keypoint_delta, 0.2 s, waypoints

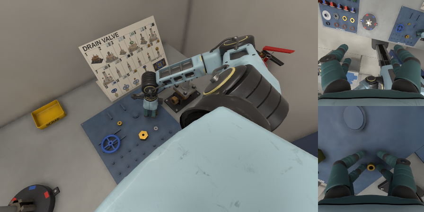R -35 653 374, 0 100 0, 17 0 99, 25, tips 19 -20 131, 19 21 131, -19 20 131, -19 -20 131. L -417 88 -50, 0 100 0, 61 0 79, 100, tips 19 58 131, 19 -58 131, -19 -58 131, -19 58 131. Base. Head -52 58. Camera 668, 0 85 53, 100 0 0

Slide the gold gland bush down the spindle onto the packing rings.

R500500500501500508499500493t500505500i500495500m500494500r500505500 L500500500497500496503500504t500500500i500500500m500500500r500500500
